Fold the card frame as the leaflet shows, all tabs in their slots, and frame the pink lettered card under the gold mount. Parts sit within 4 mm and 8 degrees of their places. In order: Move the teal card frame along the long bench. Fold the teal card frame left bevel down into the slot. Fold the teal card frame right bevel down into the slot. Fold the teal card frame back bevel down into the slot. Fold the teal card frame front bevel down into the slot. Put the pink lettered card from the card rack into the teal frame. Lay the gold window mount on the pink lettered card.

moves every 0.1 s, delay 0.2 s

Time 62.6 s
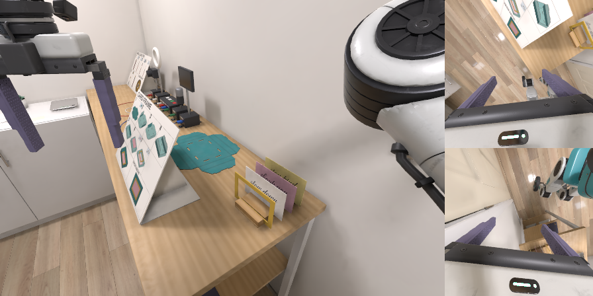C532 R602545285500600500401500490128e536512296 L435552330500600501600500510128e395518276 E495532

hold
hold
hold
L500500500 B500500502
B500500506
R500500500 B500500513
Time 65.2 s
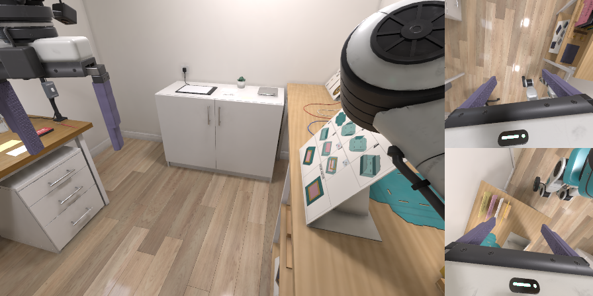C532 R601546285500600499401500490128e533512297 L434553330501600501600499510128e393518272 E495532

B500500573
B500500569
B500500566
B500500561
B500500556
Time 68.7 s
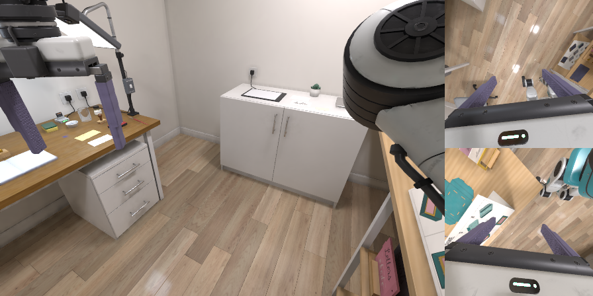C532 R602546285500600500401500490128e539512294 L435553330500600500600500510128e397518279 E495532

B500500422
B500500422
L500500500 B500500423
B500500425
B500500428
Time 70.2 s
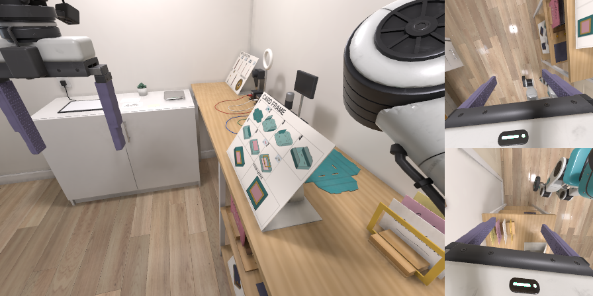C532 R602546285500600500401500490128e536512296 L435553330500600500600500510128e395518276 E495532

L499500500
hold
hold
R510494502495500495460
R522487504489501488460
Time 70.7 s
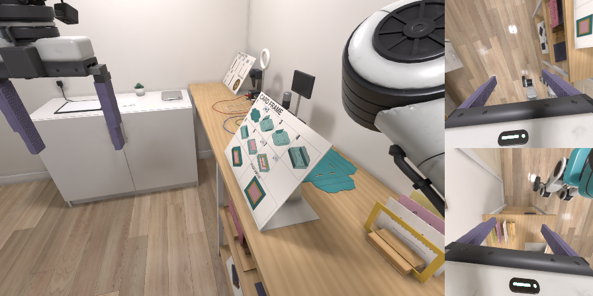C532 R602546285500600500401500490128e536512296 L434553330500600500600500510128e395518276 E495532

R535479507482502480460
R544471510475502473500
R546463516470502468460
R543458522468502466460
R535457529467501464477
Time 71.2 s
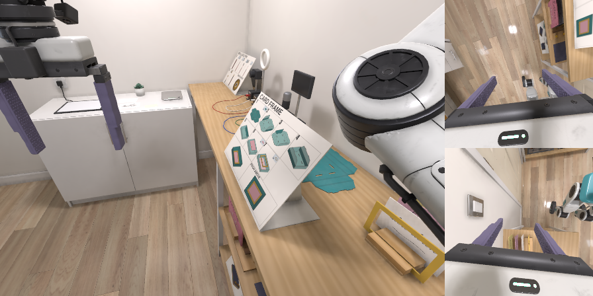C532 R621532289538584462408536486070e541524302 L434553330500600501600500510128e395518276 E495532

R527457535466501463500
R516458541466502461500e519546507
R507459544466503460500
R497461544468503458500
R489464543470503456500
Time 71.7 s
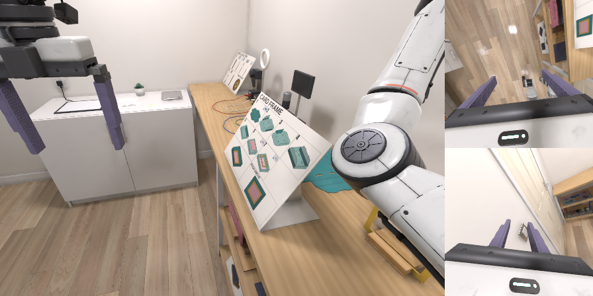C532 R634509309569505428446570453047e553548306 L434553330500600501600500510128e395518276 E495532

R480468542473503455500
R471471540475502454500
R461473537477501452500
R452476534479500451500
R445481531480500451500
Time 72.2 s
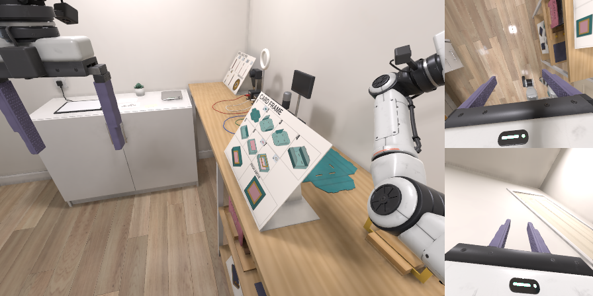C532 R624492329538428441497563422047e569564304 L434553330500600500600500510128e395518276 E495532

R441486528481500452500
R440494525481501452500
R440502523481503452500
R442513523481506452500
R446522523481509452500
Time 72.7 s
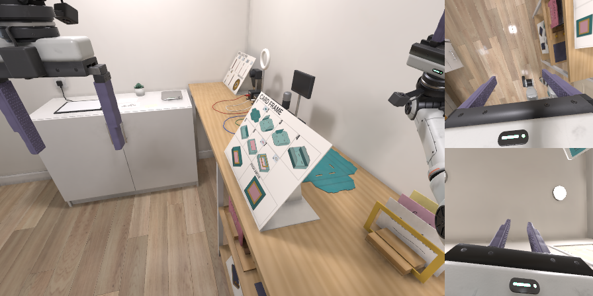C532 R590485347452416477534506406047e595564295 L434553330500600500600500510128e395518276 E495532

R456531525482514453500
R469539527485519453500e528475483
R486544531490524454500
R501547534496527454500
R518546535503527455500
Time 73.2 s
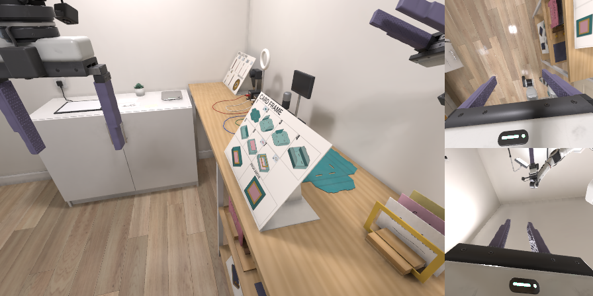C532 R569501360404474514496463407047e608554288 L434553330500600500600500510128e395518276 E495532

R531543534509525455500
R537541534515520454500
R537539534520514454500
R533536534523505454500
R528535532523497453500
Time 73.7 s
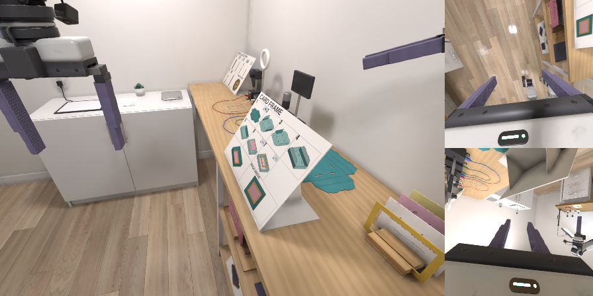C532 R582526379430542557439507421047e617542281 L434553330500600500600500510128e395518276 E495532

R521537529522490453500
R514541527520484454500
R509546526518479456500
R506551524515476457500
R503556521513474457500
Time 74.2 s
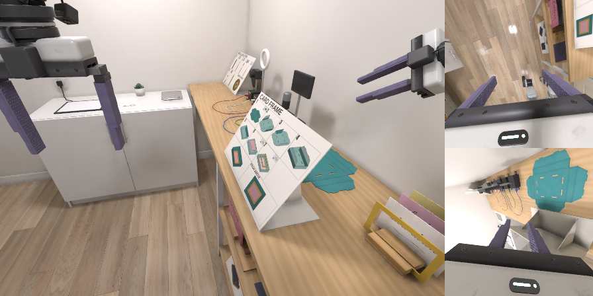C532 R595551397467561572500577436047e616545282 L434553330500600500600500510128e395518276 E495532

R500559517512472458500
R499561514511470460500
R501563510509469461500
R502563506508468461500
R503562503508469462500
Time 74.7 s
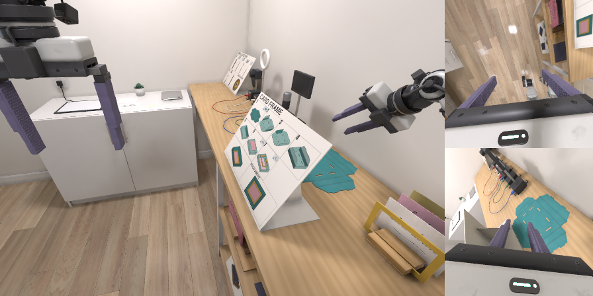C532 R596581405477566571576558471047e613553284 L434553330500600500600500510128e395518276 E495532

R504558501507473467500
R504553501505478473500
R503545501503486484500
R500536501501494493500
R500525500
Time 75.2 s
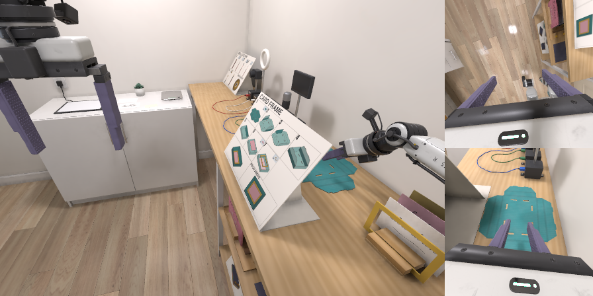C532 R598616407483570569597501522047e609565285 L434553330500600500600500510128e395518276 E495532

R500516500
R500508500
hold
hold
R500500500
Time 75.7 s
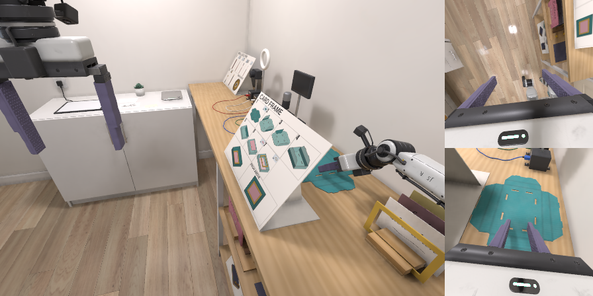C532 R598624407484571569597499523047e607568286 L434553330500600500600500510128e395518276 E495532

hold
R500503501
R499508502
R499510501
R499509500
R500508500
R500507501
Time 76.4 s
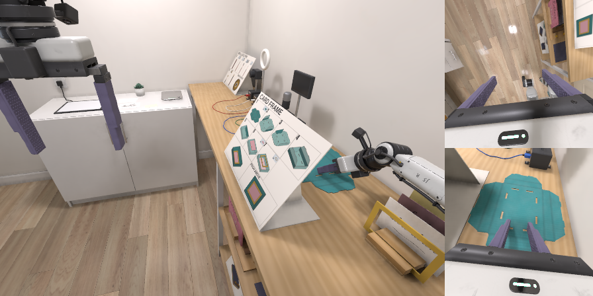C532 R598627408484571569597499523047e605569287 L434553330500600500600500510128e395518276 E495532

R500504502
R500504502500500500500
R500504501
R501504499
R501504498
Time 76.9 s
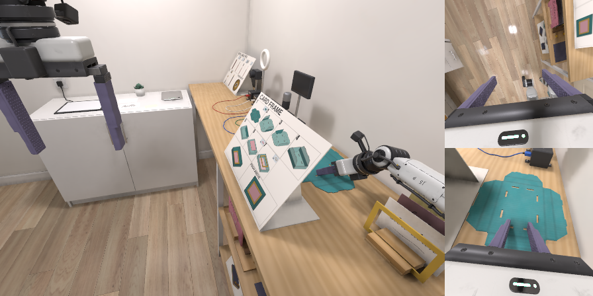C532 R598629408484570570597499523047e604570288 L435553330500600501600500510128e395518276 E495532

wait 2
R501503498499500500460
R501503498499500500460
R501503498499500500460
hold
R500504498499500500463
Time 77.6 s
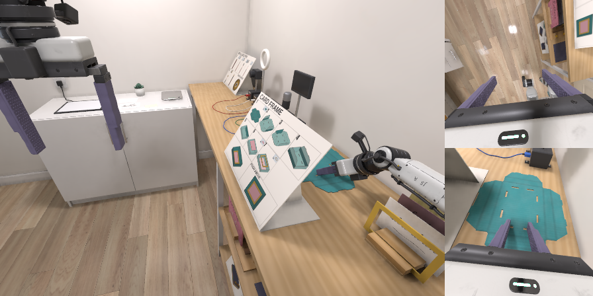C532 R598628408484569570597499523046e605570287 L434553330500600500600500510128e395518276 E495532

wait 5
R500503500
R500501500
R501498501
R502495502
R503489502
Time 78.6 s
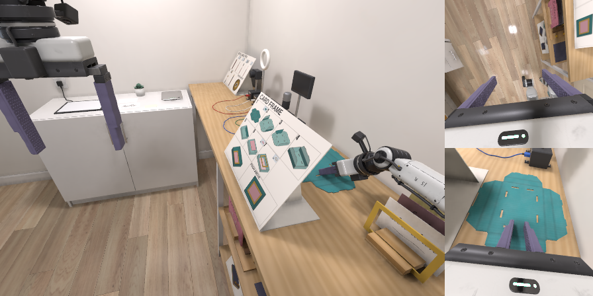C532 R599628408484570570597500523028e605570287 L434553330500600500600500510128e395518276 E495532

R503487501
R502489500
R502492500
R501496501
hold
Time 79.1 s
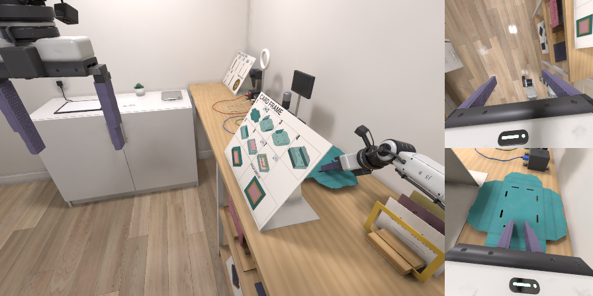C532 R600624408484570569597500523028e605568287 L434553330500600500600500510128e395518276 E495532

R499500500
hold
R500499499
R500495498
R501490496
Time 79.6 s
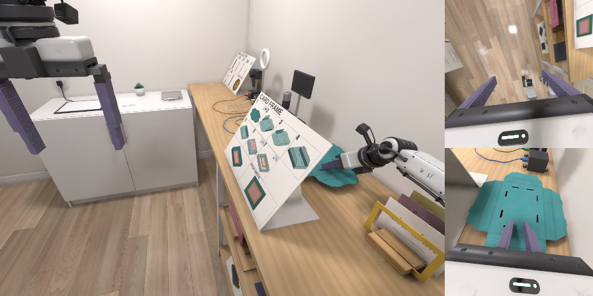C532 R600623408484570569597500523028e606567287 L434553330500600500600500510128e395518276 E495532

R502481493
R503473490
R503469486
R504468481
R505469476
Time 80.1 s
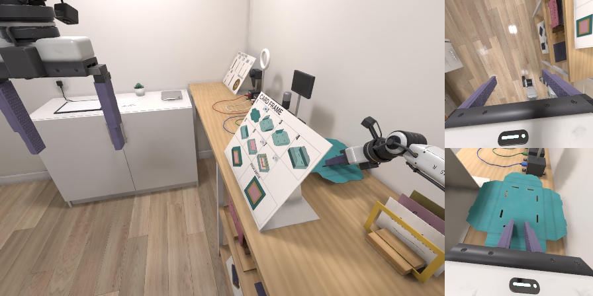C532 R601615405484570570597499523028e611564283 L434553330500600500600500510128e395518276 E495532

R506469472
R507470471
R507471470
R506476467
R507482463499499500500
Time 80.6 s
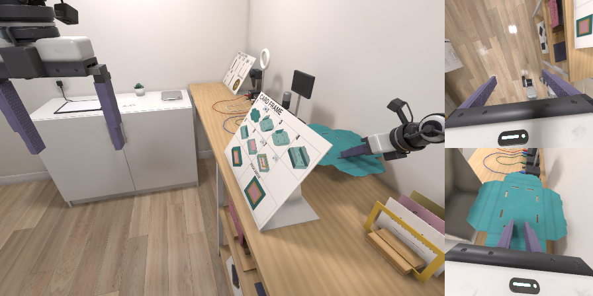C532 R604597392484570570597499523028e623557271 L434553330500600500600500510128e395518276 E495532

R508489458
R509495455500498501500
R510500454
R510501454499498500500
R509501453499498500500
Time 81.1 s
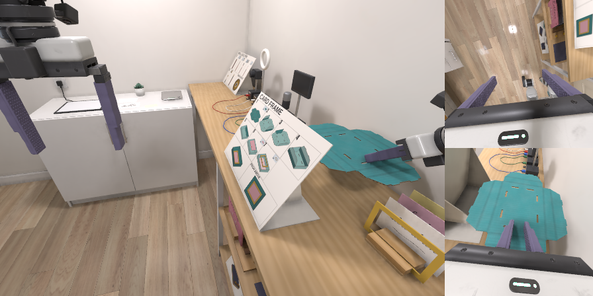C532 R608589370484570570597499524028e634549251 L434553330500600500600500510128e395518276 E495532

R509501452
R508501453500498501500e498477453
R508501454499497501500
R507500454499496500500
R504499452500494500500
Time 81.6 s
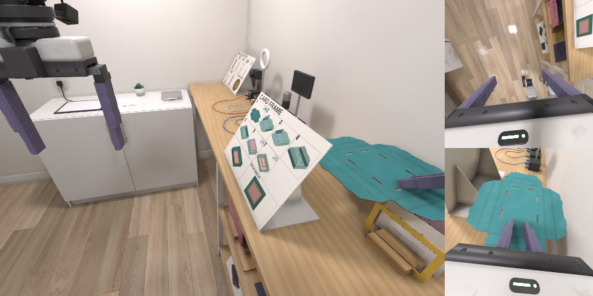C532 R613589344482570569596499527028e636535224 L434553330500600500600500510128e395518276 E495532

R500498451500492500500
R496499451499490500500e486505457
R493500452499489500500
R491501454500488501500
R485503459500487501500
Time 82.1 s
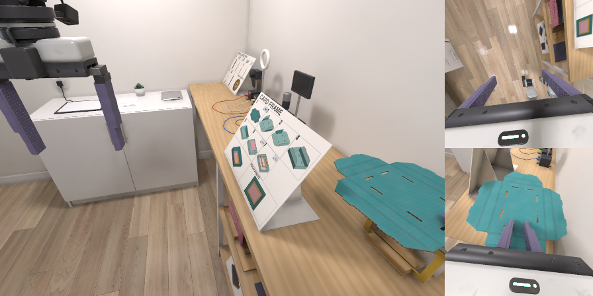C532 R613589315472570565592499540028e628532194 L434553330500600500600500510128e395518276 E495532

R477505466500487500500
R467508474500486500500
R459509481499485500500
R455510486499484500500e503505503
R454512487500485500500e504507506
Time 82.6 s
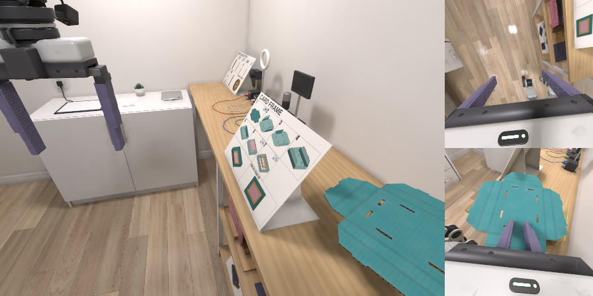C532 R602591297459570558581499559028e621535183 L434553330500600500600500510128e395518276 E495532

R458515489500487500500
R464519491500488501500
R475525496500492501500
R485531501500496500500
R492535504
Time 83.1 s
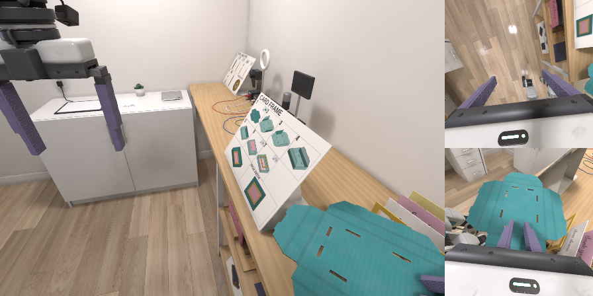C532 R578601290444570544561500579028e625537188 L434553330500600500600500510128e395519276 E495532

R495537505
R497535504
R498531503e508506517
R498523502e506506512
R499515502e504504509
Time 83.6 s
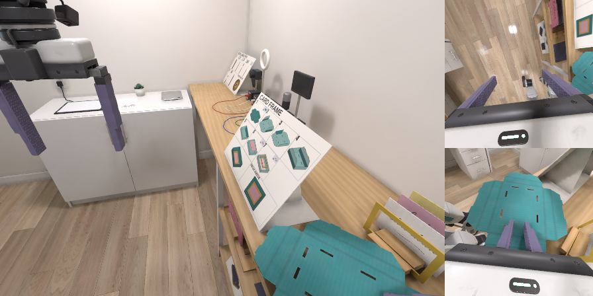C532 R574618292443570543560500580028e630538197 L434553330500600500600500510128e395518276 E495532

R499510502
R499509502
R500508502
R500507501
R500505501
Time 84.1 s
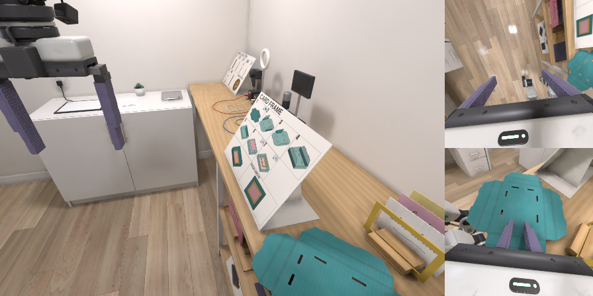C532 R573627293443570543560499580028e632540203 L434553330500600500600500510128e395518276 E495532

R500503501
R500503500
hold
hold
R500502500
R500501500500500500516
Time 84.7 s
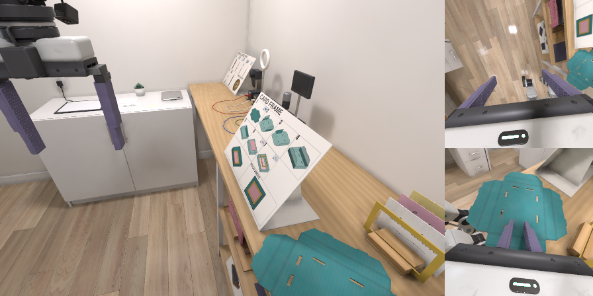C532 R573628294443570543560499580028e633541205 L435553330500600500600500510128e395518276 E495532

hold
hold
hold
hold
hold
R500499500
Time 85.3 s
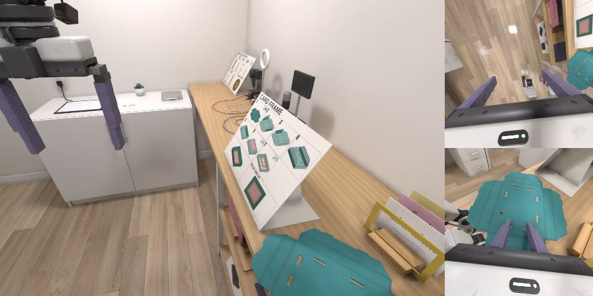C532 R573628294443570543560499580044e633541204 L434553330500600500600500510128e395518276 E495532

R500493500
R499485500
R500482500500500500505
R501483500
R500490500
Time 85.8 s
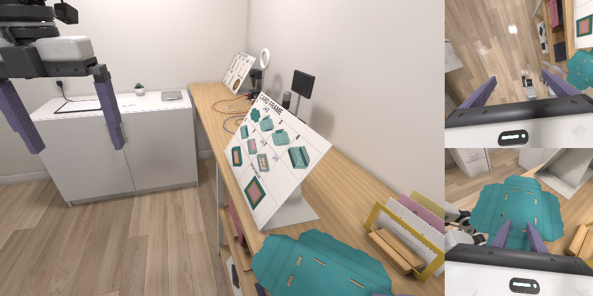C532 R573624294443570543560499580044e632540203 L434553330500600500600500510128e395518276 E495532

R500497500500500500497
hold
hold
hold
hold
hold
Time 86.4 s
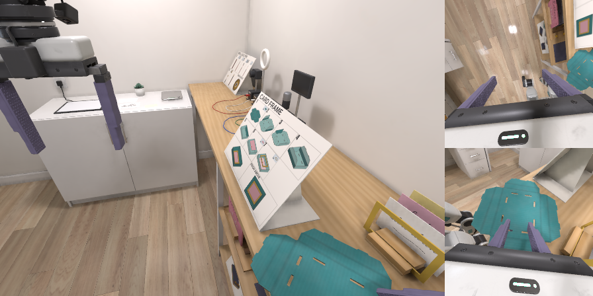C532 R573620294443570543560499580049e631538200 L434553330500600500600500510128e395518276 E495532

hold
R499500500
R498500501 B500500499
L501500501 B500500497
R499500501500499500500 L503500501500501500500 B500500495
R499500502 L504500502 B500500493
R498500503500499500500 L504500502 B500500492
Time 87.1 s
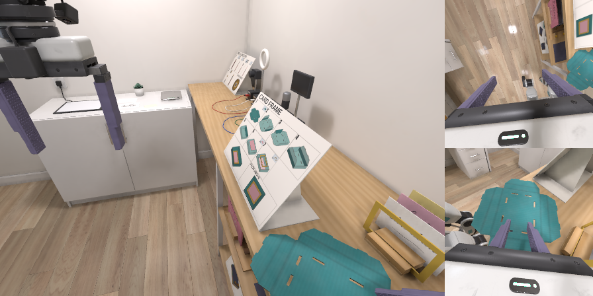C532 R572620294443570543560499580046e632539201 L435553330500600500600500509128e396518276 E495532

R497500503 L503500502500501500500 B500500490
R495500503500499500500 L503500501 B500500488
R494500504500498500500 L503500501 B500500487
R494500506500497500500 L503500502 B500500486
R493500506500497500500 L502500502500501500500 B500500485
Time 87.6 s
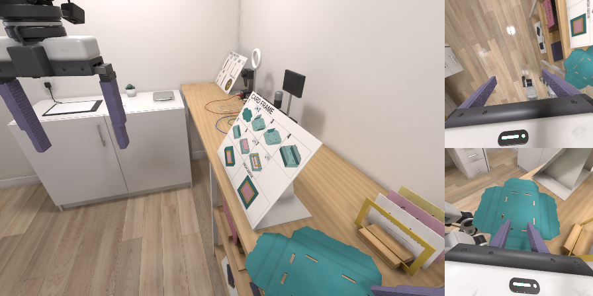C532 R570620296442570542558499582046e633539204 L437552331500600500600500508128e397518278 E495532

R492500506500498500500 L502500501 B500500483
R491500507500497500500 L502500501 B500500482
R490500507500497500500 L503500501 B500500481
R489500508500497500500 L503501501500501500500 B500500480
R489500508500496500500 L502500501 B500500479
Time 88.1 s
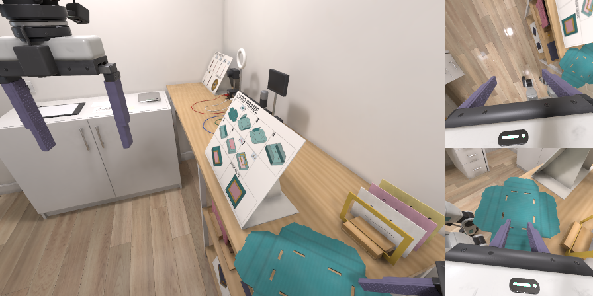C532 R566620299440570538553499585046e635540211 L438552332500600500600500507128e399518279 E495532

R488500508500496500500 L502500501 B500500478
R487499509500496500500 L502500501 B500500478
R487500508500496500500 B500500477
R486500508500496500500 L500500501 B500500477
R486500508500496500500 L501500501 B500500476
